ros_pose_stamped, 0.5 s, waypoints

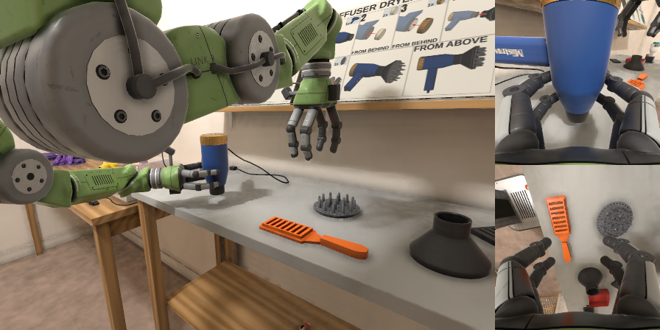R 536 -159 186, 1 1 -100, 99 -16 0, 77, tips 18 -47 146, 18 46 147, -18 47 147, -18 -47 147. L 520 144 92, 70 -71 0, -71 -70 0, 68, tips 18 43 146, 18 -42 146, -18 -34 146, -18 35 146. Base. Camera -17 -416 293, 76 61 -22, 62 -78 -4
right_pose: {position: {x: 0.5359, y: -0.1591, z: 0.1862}, orientation: {x: -0.762, y: -0.647, z: -0.005, w: 0.002}}
right_gripper: {position: 0.0772}
right_thumb: {thumb_x: 0.0181, thumb_y: -0.0468, thumb_z: 0.1463}
right_index: {index_x: 0.0184, index_y: 0.0465, index_z: 0.1466}
right_middle: {middle_x: -0.0184, middle_y: 0.0465, middle_z: 0.1467}
right_ring: {ring_x: -0.0184, ring_y: -0.0466, ring_z: 0.1465}
left_pose: {position: {x: 0.5197, y: 0.1436, z: 0.0917}, orientation: {x: 0.653, y: -0.272, z: 0.652, w: 0.274}}
left_gripper: {position: 0.0684}
left_thumb: {thumb_x: 0.0179, thumb_y: 0.0427, thumb_z: 0.1462}
left_index: {index_x: 0.0184, index_y: -0.0417, index_z: 0.1463}
left_middle: {middle_x: -0.0184, middle_y: -0.0336, middle_z: 0.1465}
left_ring: {ring_x: -0.0184, ring_y: 0.0346, ring_z: 0.1463}
base: {forward: 0.0000, left: 0.0000, turn_left: 0.000}

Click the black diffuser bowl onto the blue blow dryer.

right_pose: {position: {x: 0.5462, y: -0.3399, z: 0.1346}, orientation: {x: -0.791, y: -0.612, z: -0.002, w: -0.001}}
right_gripper: {position: 0.0776}
right_thumb: {thumb_x: 0.0180, thumb_y: -0.0468, thumb_z: 0.1463}
right_index: {index_x: 0.0184, index_y: 0.0471, index_z: 0.1466}
right_middle: {middle_x: -0.0184, middle_y: 0.0472, middle_z: 0.1467}
right_ring: {ring_x: -0.0184, ring_y: -0.0468, ring_z: 0.1465}
left_pose: {position: {x: 0.5193, y: 0.1435, z: 0.0931}, orientation: {x: 0.650, y: -0.277, z: 0.652, w: 0.274}}
left_gripper: {position: 0.0538}
left_thumb: {thumb_x: 0.0184, thumb_y: 0.0150, thumb_z: 0.1407}
left_index: {index_x: 0.0204, index_y: -0.0007, index_z: 0.1342}
left_middle: {middle_x: -0.0164, middle_y: 0.0064, middle_z: 0.1305}
left_ring: {ring_x: -0.0164, ring_y: -0.0064, ring_z: 0.1313}
base: {forward: 0.0001, left: 0.0000, turn_left: 0.000}
